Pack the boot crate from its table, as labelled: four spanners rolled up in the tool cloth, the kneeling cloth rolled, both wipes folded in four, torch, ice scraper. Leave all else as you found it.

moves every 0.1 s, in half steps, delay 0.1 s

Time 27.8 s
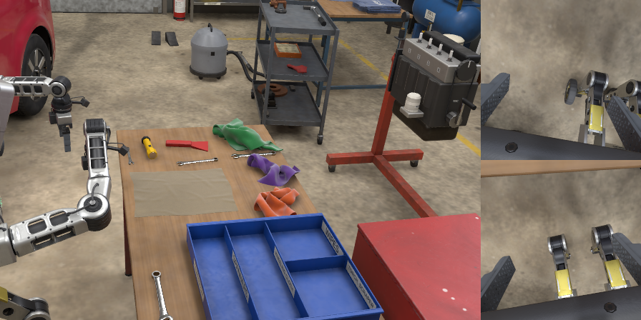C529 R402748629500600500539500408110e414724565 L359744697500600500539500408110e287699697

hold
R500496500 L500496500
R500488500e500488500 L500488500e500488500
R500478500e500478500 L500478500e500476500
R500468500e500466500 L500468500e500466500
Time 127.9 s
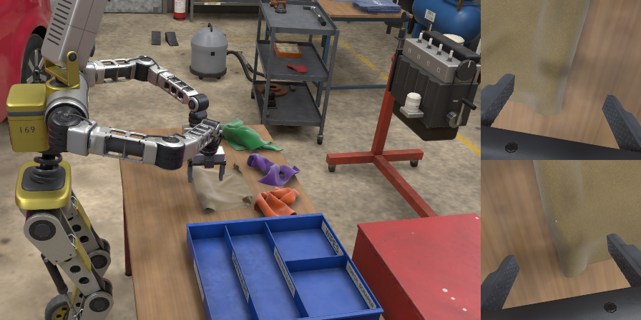C529 R486759672496599514597501523100e461694599 L477760709503599487403500478100e420692761

R502516504500500497493 L507516498500500500493
R505532511500500497486 L512534494500500500486
R505542514500500500500 L515542493
R507540515500500500492 L515540493500500500492
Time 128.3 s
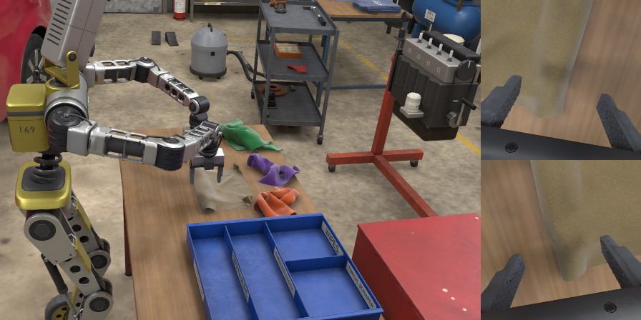C529 R487763673497599514597500523086e461695600 L478763709503599487403500478086e421694759

R505540514 L513540492
R503538512 L513536489
R502524507 L508524493
hold
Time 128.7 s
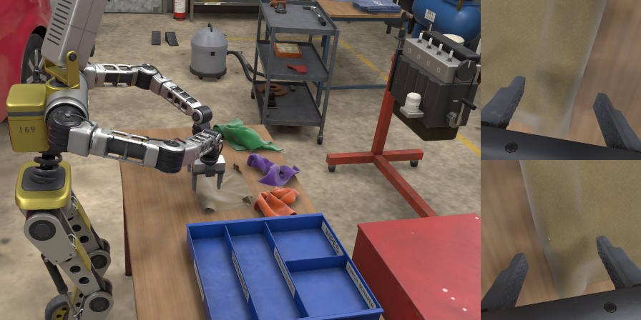C529 R488771676497599513597500523078e460700605 L481771707503599487403500478078e423699755

R500500500
hold
R501502498
R501506498 L500504500
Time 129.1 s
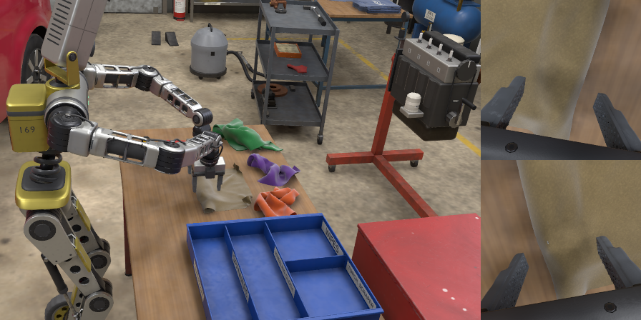C529 R488772676497599514597500523078e460701605 L482773707503599487403500478078e423699755

R502510501 L500508500
R502510501 L500512500
R500510500 L500512500
R500512500 L500512500
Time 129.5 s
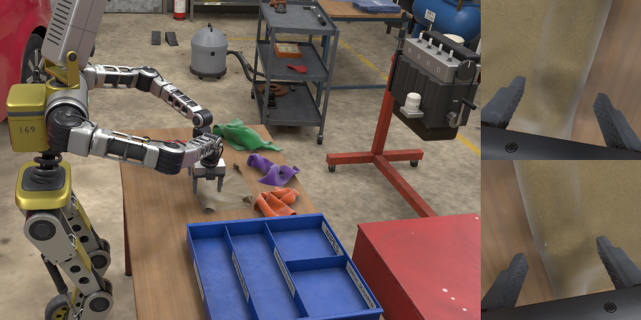C529 R488774676497599514597499522078e460702606 L482774707503599487403500478078e423700754

R500512500 L500510500498500499500
R500510500 L500510500
R500510500 L499510502e504498498
R500512500 L500512500
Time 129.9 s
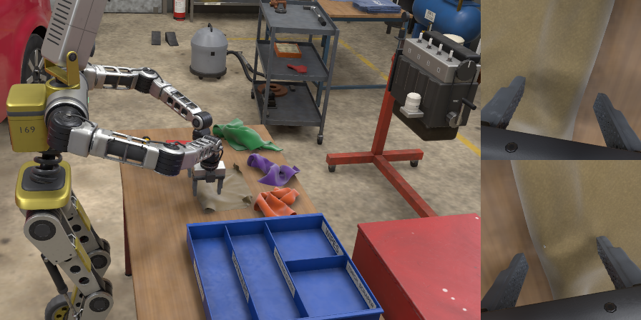C529 R488777676497599514597500523078e460703606 L482777707503599486403500478078e423702754

R502512501 L500510500
R502512501 L500510500
R503512500 L499512502
R501512498e501498506 L497512500
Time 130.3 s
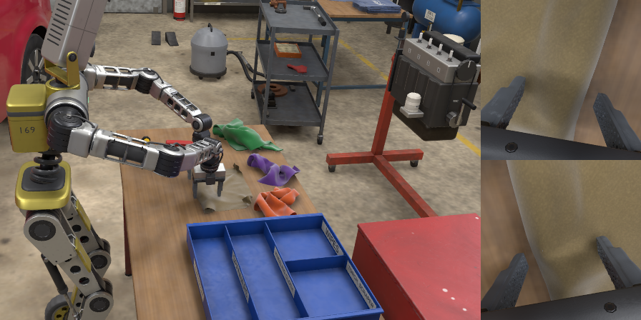C529 R488779677497599514597500523078e459705607 L482779707504599486403500478078e423702754

R501512498500502500500 L498510499
R500510500 L500510500
R498510499 L500510500
R500506500 L500506500
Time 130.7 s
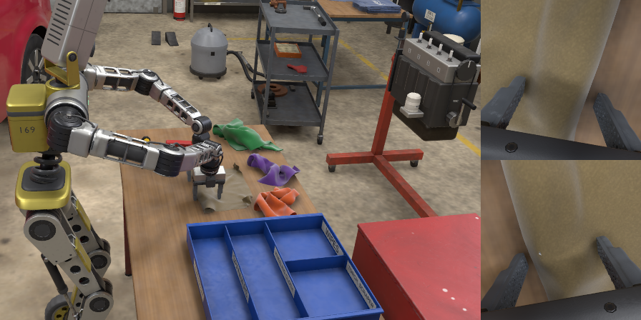C529 R489782676497599514598500522078e459705607 L481781707503599486403500477078e423703753

hold
hold
hold
hold
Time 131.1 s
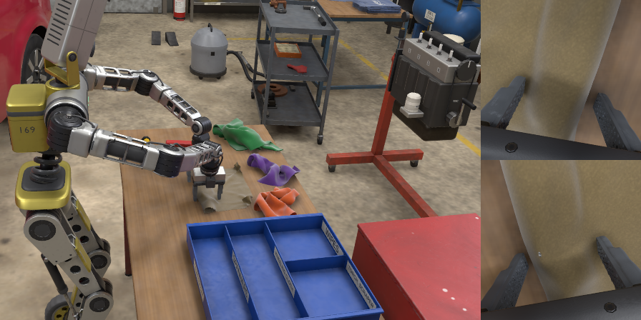C529 R489782676498599514598499522078e459705608 L481782707504599486403500478078e423703753

hold
hold
hold
hold
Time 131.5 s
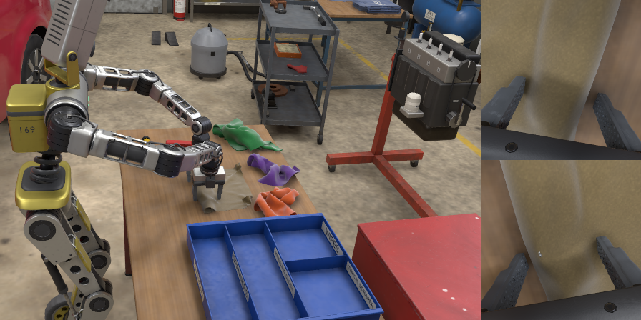C529 R489782676498599514598499522078e459705608 L481782707503599486403500478078e423703753

hold
hold
hold
hold
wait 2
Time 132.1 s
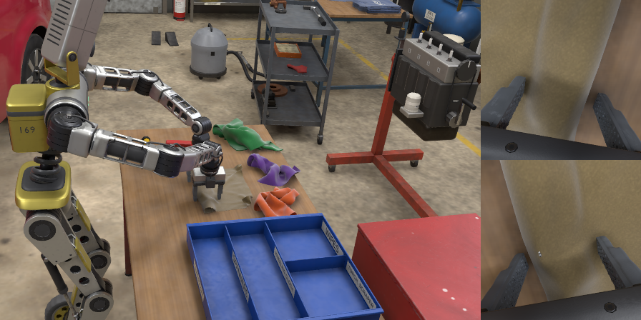C529 R489782676498599514598499522078e459705608 L481782707504599486403500478078e423703753

hold
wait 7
R497502500500500503495 L500500500500500500495
R494502501500498503500 L498500499
R493502500499498502495 L496500499500500500495
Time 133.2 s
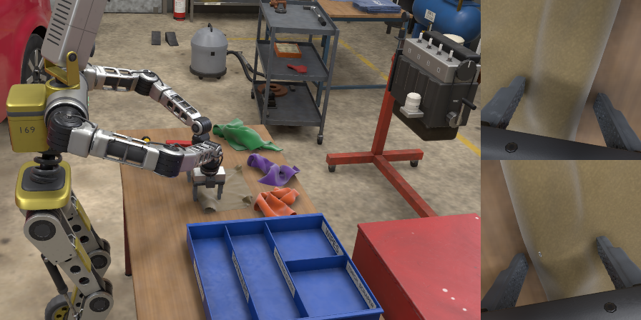C529 R489782676497599514598500522073e459705608 L481782707504599486403500478073e423703753

hold
R497502498499500502495 L498500499500500500495
R498502499
R498502499502500501495 L500500500500500500495
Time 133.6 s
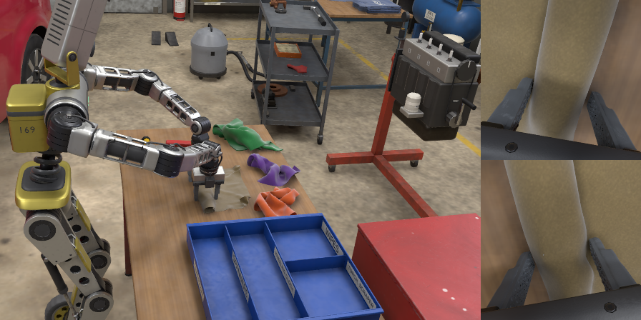C529 R488782676497599513597500523063e459705607 L481782707504599486403500478063e423703754

hold
R498502499499500502495 L498500499500500500495
hold
R500502500500500500495 L499502502502500501496
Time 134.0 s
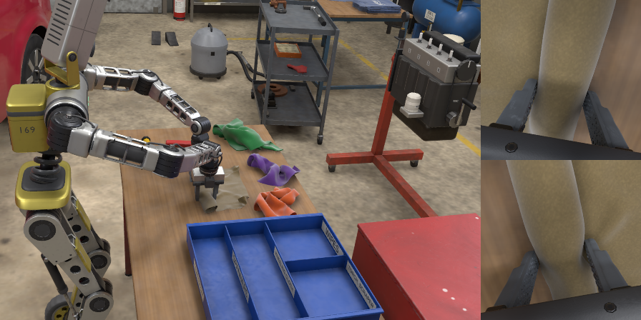C529 R487782676496599514597501523053e459705607 L480782707504599486403500478053e423703754

L499502502502500501497
L500500500500500500500
hold
hold
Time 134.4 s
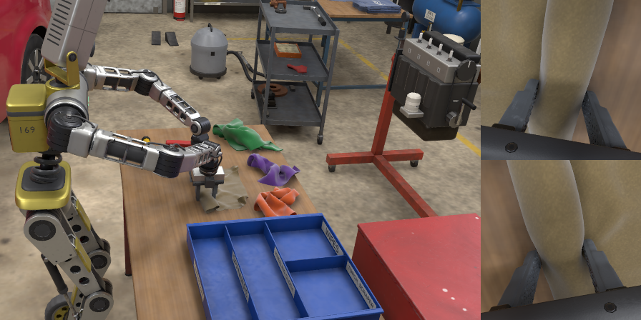C529 R487782676496599514597500523049e459705607 L480782707503599487403500478050e423703754

R500502500499500502495 L500500500500500500495
hold
R500502500500500500496 L500500500500500500496
hold
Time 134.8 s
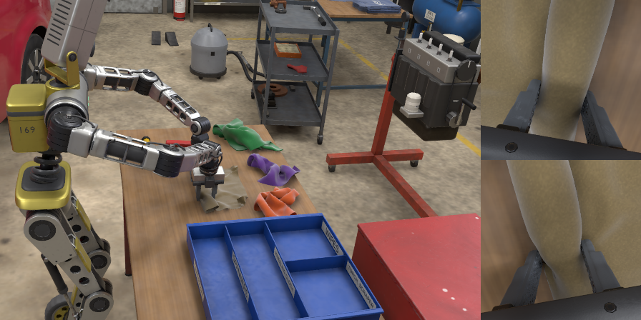C529 R487782676496599513597501523045e459705607 L480782707504599487403500477045e423703754

hold
R501502498500502500505 L498502499500500500495
hold
R503502500 L498502499499500502495
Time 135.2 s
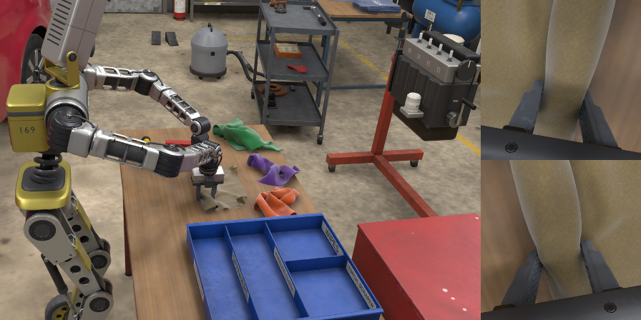C529 R487782676496599513597501524044e459705607 L481782707504599487403501478039e423703754

hold
R502502501500502500495
L500500500
R500502500500502500497
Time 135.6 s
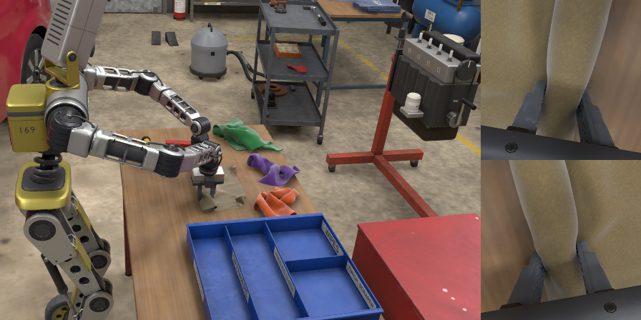C529 R487782676496599513597501523035e459705607 L480782707503599486403500478034e423703754

hold
hold
R503502500500500500495 L500500500500500500495
hold
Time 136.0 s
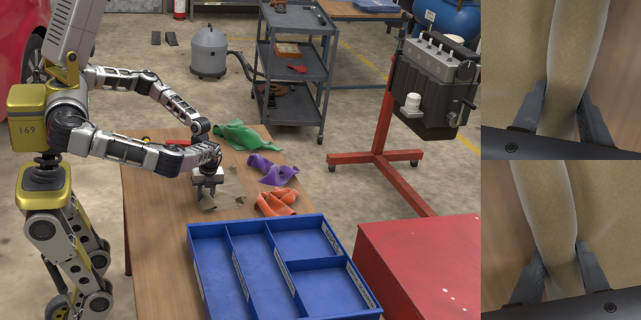C529 R487782676496599513597500523034e459705607 L480782707503599486403500478035e423703754

hold
R500502500500502500495 L500500500500500500495
hold
R503502500500502500495 L500500500500500500495
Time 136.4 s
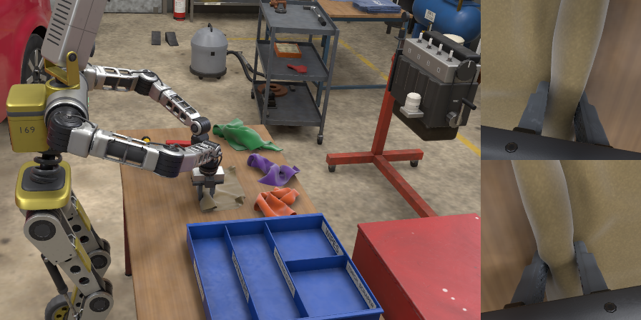C529 R487782676496599514597500523031e459705607 L480782707503599486403500478027e423703754

hold
L499500502502498501500
L499500502502498501505
hold
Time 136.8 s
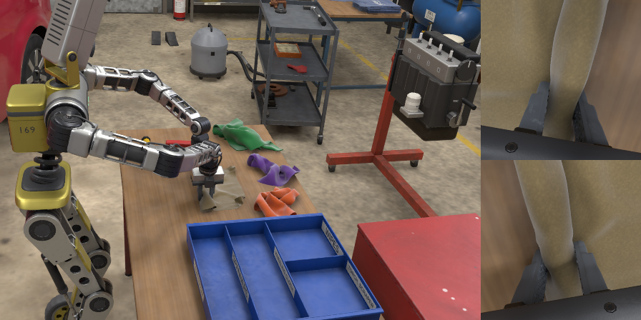C529 R487782676496599514597500524031e459705607 L481782707504599486403501478026e423703754

hold
hold
hold
hold
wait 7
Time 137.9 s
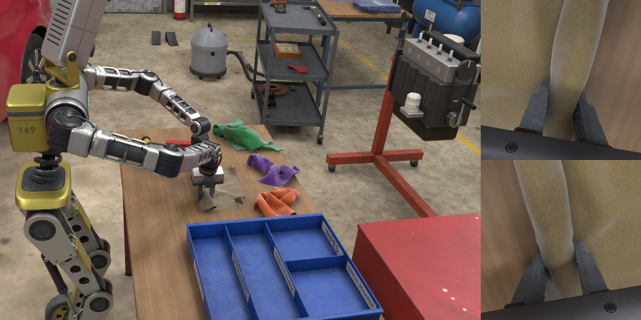C529 R487782676496599514597500524031e459705607 L481782707504599486403501478026e423703753

hold
hold
hold
hold
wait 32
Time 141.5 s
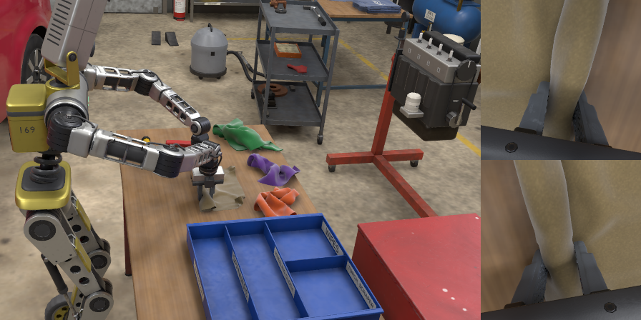C529 R487782676496599514597500524031e459705607 L481782707504599486403501478026e423703753

hold
hold
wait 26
L499500502
R502494497500504500500 L499492502
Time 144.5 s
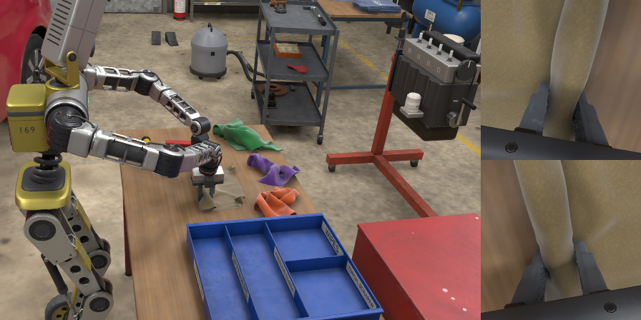C529 R487782676496599514597500524031e459705607 L481782707504599486403501478026e423703754

R502484497500506500500 L499482502
R502468497 L500468500
R501454496 L498454499
R498442496 L496440499
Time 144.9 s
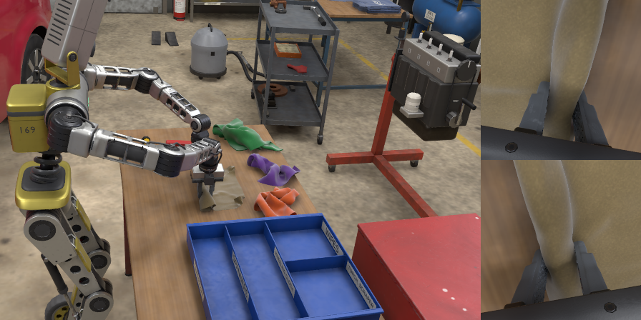C529 R487778676496599514597501523031e459704606 L480777706503599487402500478026e423702754

R495434496 L491432498
R488426496 L482428497499500502500e494460518
R479422495 L474426495
R466422492e505454476 L462426492
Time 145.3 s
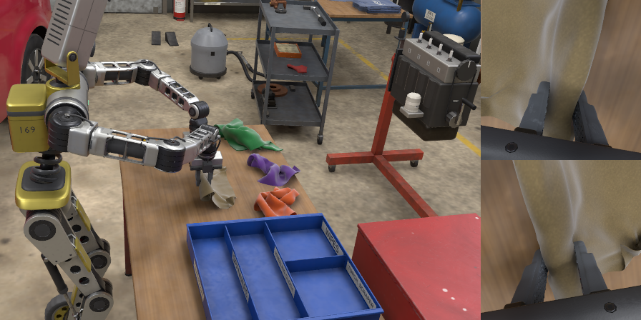C529 R484764676496599514597501523031e461698602 L478763706504599486402500478026e422695758

R457424488e503454472 L452430487
R445430484 L442436485
R437440484 L435444484
R435452484 L430456484
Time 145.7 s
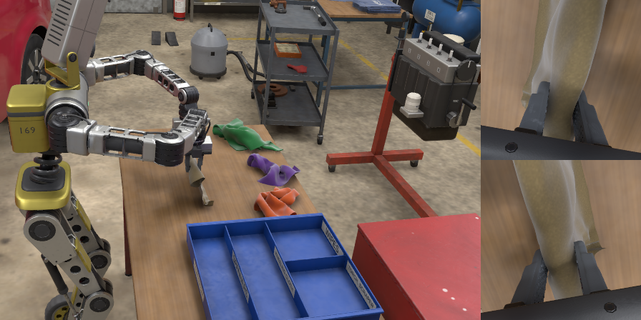C529 R473750673496599514597501523031e461689596 L467749703504599486402501478026e418688764

R436462485 L433466483e479474519
R442474487e496482482 L439480485e484482515
R453486490 L449490488
R475492494 L472496491
